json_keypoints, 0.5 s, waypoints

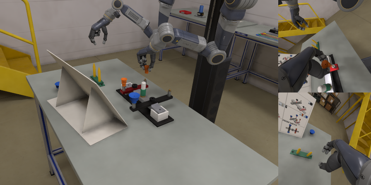R 425 -404 221, 0 0 -100, 97 -24 0, 37, tips 15 21 124, 23 72 125, 6 73 125, -10 41 66, -21 39 59. L 315 -74 165, 0 0 -100, -20 98 0, 19, tips 16 -28 124, 24 -62 125, 7 -61 125, -11 -43 56, -22 -42 51. Base. Camera 962 791 635, -50 -71 -50, -83 55 5
{"right": {"points": [425.5, -404.4, 341.2, 398.0, -397.4, 221.2, 452.9, -411.1, 221.2], "thumb": [15.2, 21.0, 124.3], "index": [23.4, 72.3, 125.1], "middle": [6.0, 72.8, 125.1], "ring": [-9.9, 40.6, 65.8], "little": [-21.4, 38.7, 59.3]}, "left": {"points": [315.2, -74.4, 285.3, 311.2, -54.9, 165.4, 319.1, -92.8, 165.2], "thumb": [16.4, -27.7, 124.0], "index": [23.6, -62.4, 125.2], "middle": [6.8, -60.5, 125.4], "ring": [-10.5, -42.7, 55.7], "little": [-22.1, -41.9, 50.9]}, "base": [0.0, 0.0, 0.000]}

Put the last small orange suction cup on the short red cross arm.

{"right": {"points": [425.3, -403.4, 341.4, 397.8, -396.4, 221.4, 452.7, -410.1, 221.4], "thumb": [15.3, 21.0, 124.3], "ring": [-9.9, 40.7, 65.3], "little": [-21.2, 38.6, 59.2]}, "left": {"points": [315.1, -79.4, 277.9, 312.9, -68.5, 157.8, 317.8, -91.9, 158.0], "thumb": [16.4, -44.7, 119.0], "index": [22.6, -53.4, 122.2], "middle": [5.8, -51.5, 121.4], "ring": [-10.7, -43.0, 55.3], "little": [-21.4, -41.1, 51.4]}, "base": [0.0, -0.1, 0.000]}
